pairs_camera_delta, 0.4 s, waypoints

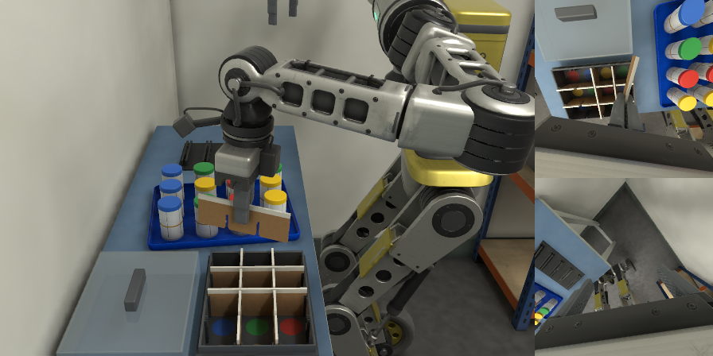R 42 -429 1323, -1 87 49, 47 -43 77, 110. L -35 51 727, -6 86 51, 29 -47 83, 2. Base. Camera 533, 1 -87 -48

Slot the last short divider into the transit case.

R: position x=+0 y=+0 z=+0 | L: position x=+25 y=+53 z=-89 rotation rx=-0.3 ry=-14.7 rz=-7.4 grip=-2 | base forward=+0 left=+0 turn_left=+0.0
